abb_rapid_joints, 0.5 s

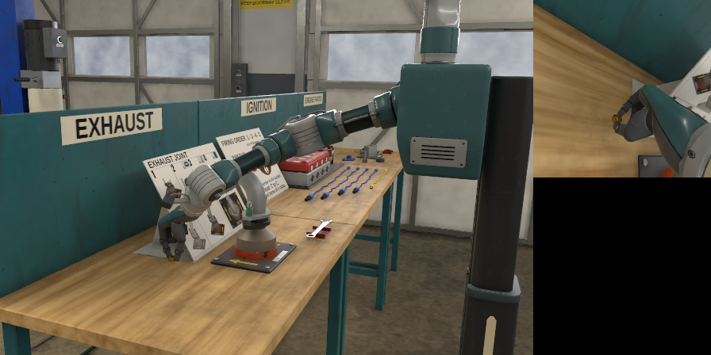R joints 71 2 -99 62 -142 71 -87, 644 94 47, 0 0 -100, 96 -28 0, 5, tips 15 32 124, 16 59 125, 6 44 65, -9 41 57, -21 40 52. Torso joints 800. Base. Camera -4 1110 491, 36 -91 -20, -93 -37 2
MoveAbsJ [71.5,1.6,-98.9,61.9,-141.6,70.6,-87.3], vmax, fine, tool0;
g_MoveTo 4.7;
Set_thumb [14.9,31.8,124.1];
Set_index [15.7,59.2,124.9];
Set_middle [6.4,43.9,65.2];
Set_ring [-9.4,40.7,57.5];
Set_little [-21.1,40.1,52.3];
Set_torso [800.2];
Set_base [0.0,0.0,0.0];

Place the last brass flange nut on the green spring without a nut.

MoveAbsJ [76.2,2.6,-93.3,75.5,-133.4,103.8,-57.0], vmax, fine, tool0;
g_MoveTo 0.0;
Set_thumb [15.4,40.3,121.2];
Set_index [16.9,50.2,122.0];
Set_middle [6.4,44.9,62.6];
Set_ring [-10.4,41.8,56.1];
Set_little [-21.1,41.0,50.9];
Set_base [0.1,0.0,0.0];
